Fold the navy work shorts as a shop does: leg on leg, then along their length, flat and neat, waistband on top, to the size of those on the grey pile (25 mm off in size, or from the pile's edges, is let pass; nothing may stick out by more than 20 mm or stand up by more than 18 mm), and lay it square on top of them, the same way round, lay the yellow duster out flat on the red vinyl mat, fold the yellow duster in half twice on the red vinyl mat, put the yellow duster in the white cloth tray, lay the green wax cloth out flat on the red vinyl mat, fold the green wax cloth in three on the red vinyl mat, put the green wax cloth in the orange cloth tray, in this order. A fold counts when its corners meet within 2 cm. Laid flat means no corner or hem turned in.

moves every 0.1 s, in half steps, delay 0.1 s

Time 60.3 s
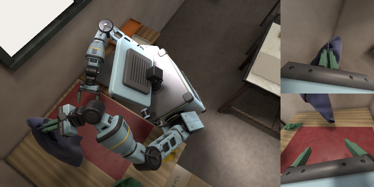C565 R412796370482557420403500522110e443745486 L406682297407531480479500598006e506715274

hold
hold
hold
hold
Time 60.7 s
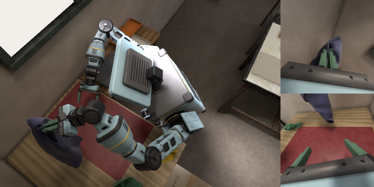C565 R412796370482557420403500522110e443745486 L406682297407531480479500598006e506715274

hold
hold
hold
hold
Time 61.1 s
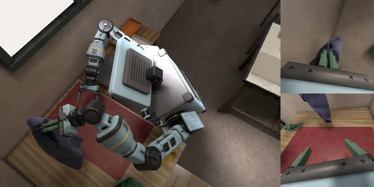C565 R412796370482557420403500522110e443745486 L406682297407531480479500598006e506715274

hold
hold
hold
hold
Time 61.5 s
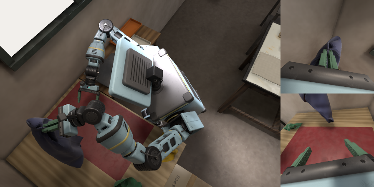C565 R412796370482557420403500522110e443745486 L406682297407531480479500598006e506715274

hold
hold
hold
hold
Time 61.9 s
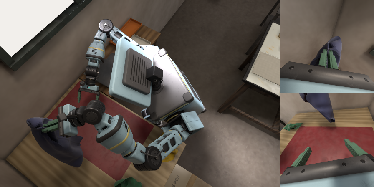C565 R412796370482557420403500522110e443745486 L406682297407531480479500598006e506715274

hold
hold
hold
hold
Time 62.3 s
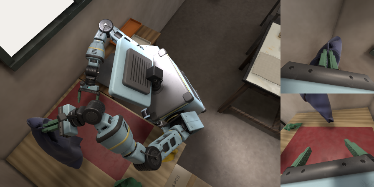C565 R412796370482557420403500522110e443745486 L406682297407531480479500598006e506715274

hold
hold
hold
hold
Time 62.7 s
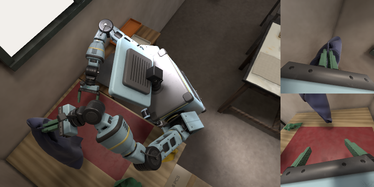C565 R412796370482557420403500522110e443745486 L406682297407531480479500598006e506715274

hold
hold
hold
hold
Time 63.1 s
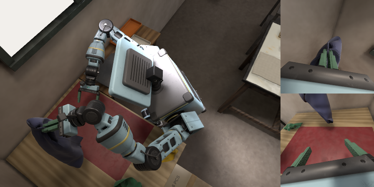C565 R412796370482557420403500522110e443745486 L406682297407531480479500598006e506715274

hold
hold
hold
hold
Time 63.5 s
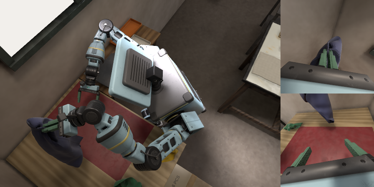C565 R412796370482557420403500522110e443745486 L406682297407531480479500598006e506715274

hold
hold
hold
hold
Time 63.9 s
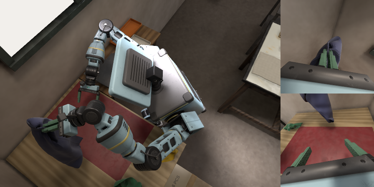C565 R412796370482557420403500522110e443745486 L406682297407531480479500598006e506715274

hold
hold
R504496493498502495500e495532504
R507492492495504488500e494566510
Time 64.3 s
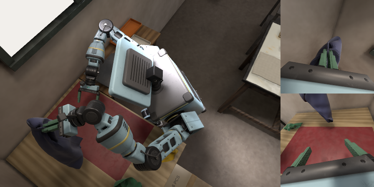C565 R412796370482557420403500522110e443745486 L406682297407531480479500598006e506715274

R508492491496502486500e493578508 Le497502501
R508490491497500489500e495574502
R502492497496502491500e499572502
R499494497496502491500e500568500
